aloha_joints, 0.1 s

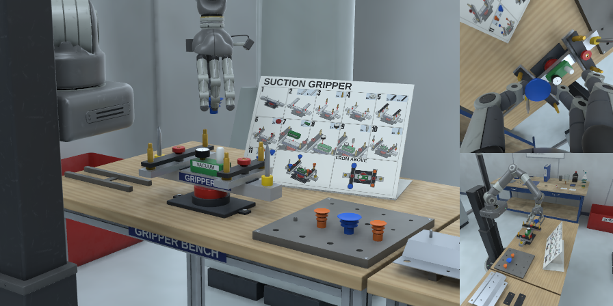R joints -51 48 -62 105 22 72 90, 567 34 237, -9 -8 -99, -74 -67 12, 30, tips 0 -26 175, 30 95 176, 0 28 178, -30 94 176. Torso joints 940. Base. Camera -924 -1084 555, 79 57 -24, 58 -81 -1
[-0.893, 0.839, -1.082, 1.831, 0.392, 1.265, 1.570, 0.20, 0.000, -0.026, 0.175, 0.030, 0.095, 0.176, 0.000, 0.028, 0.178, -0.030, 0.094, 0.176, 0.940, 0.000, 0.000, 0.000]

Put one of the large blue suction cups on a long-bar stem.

[-0.905, 0.892, -1.045, 1.779, 0.429, 1.265, 1.617, 0.10, 0.000, 0.003, 0.161, 0.030, 0.095, 0.176, 0.000, -0.017, 0.155, -0.030, 0.094, 0.176, 0.940, 0.000, 0.000, 0.000]
